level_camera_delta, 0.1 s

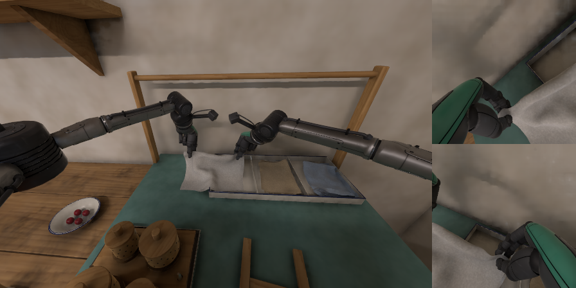R 76 347 488, -34 94 3, 8 0 100, 0, tips 15 40 124, 24 54 125, 6 53 124, -10 43 56, -22 42 51. L -110 346 505, -11 96 -25, -8 -26 -96, 0, tips 15 -38 124, 24 -52 125, 6 -54 124, -10 -43 56, -22 -41 51. Base. Head 13 24. Camera 431, -1 51 86, 100 3 0

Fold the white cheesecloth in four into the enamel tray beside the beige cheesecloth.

R501509510499500501500t501510497i498494498m500496498r500500500l500500500 L500510509499500500500t501489496i499506498m500504498r500500500l500500500 B500500500
